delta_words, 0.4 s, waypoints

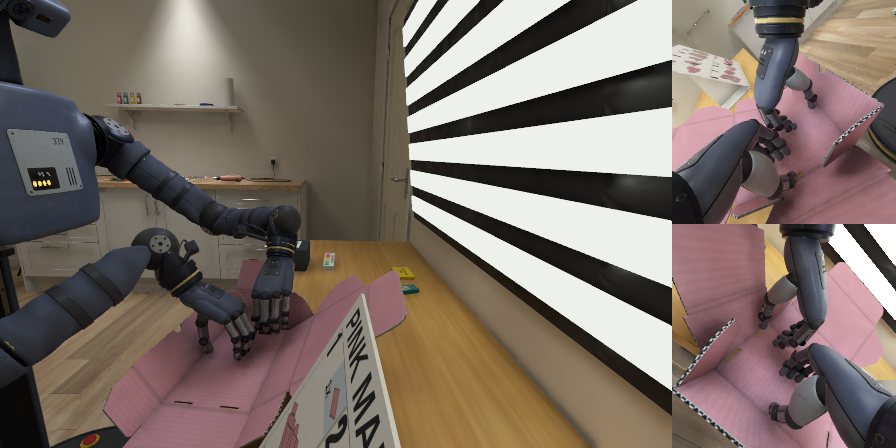R -203 359 529, -1 100 -3, 100 1 5, 42, tips 14 17 124, 20 72 124, 4 76 125, -12 77 122, -27 79 109. L -137 345 593, 0 100 3, 11 -3 99, 24, tips 15 -27 124, 21 -66 125, 4 -66 125, -12 -67 122, -28 -70 109. Base. Camera 376, 0 22 98, 100 -2 0

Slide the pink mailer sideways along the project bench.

R left 2 down 15 near 2 tipnear 1 tipleft 1 open 1t501501500i500503501m500500500r500500500l500500500 L right 12 down 18 near 3 tipnear 1 open 1t500500500i500500500m500500500r500500500l500500500 B500500500
